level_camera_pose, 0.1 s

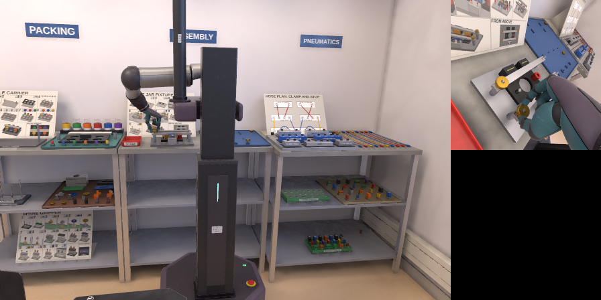R -390 386 1871, 0 100 0, 83 0 55, 8, tips 11 32 122, 17 65 125, 6 45 63, -10 43 56, -22 42 51. Base. Camera 472, 1 25 97, 100 -3 0
R402596718500600500583500555008t500500500i500500500m500500500r500500500l500500500 B500500500

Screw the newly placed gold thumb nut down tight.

R402596718500600500584500555000t517535482i507461480m500500501l501499500
